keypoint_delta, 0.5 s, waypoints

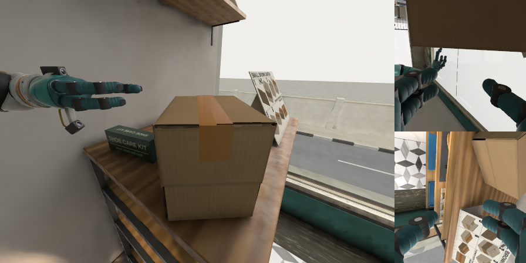R 350 -33 150, -35 84 41, -80 -50 35, 56, tips 0 -37 146, 12 36 147, -12 35 147. L -134 34 260, 100 0 0, 0 0 100, 55, tips 0 37 146, 12 -36 147, -12 -35 147. Base. Head 8 24. Camera 266, 0 41 91, 100 0 0

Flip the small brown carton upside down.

R497581555381452515410396455t500500500i500500500m500500500 L510534507499499507501499498t500500500i500500500m500500500 B500500500
